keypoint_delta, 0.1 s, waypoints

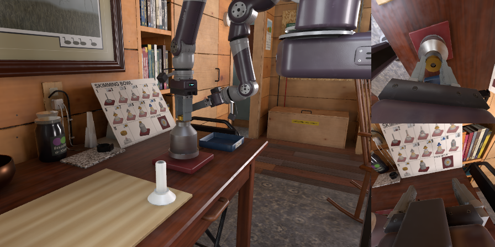R 58 176 1065, -79 37 48, 52 0 85, 94. L -8 173 839, 0 100 0, -54 0 84, 36. Base. Camera 1103, 0 23 97, 100 1 0

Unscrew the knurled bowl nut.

R500500501500500499500501499 L500501499496499480505499517 B501499500
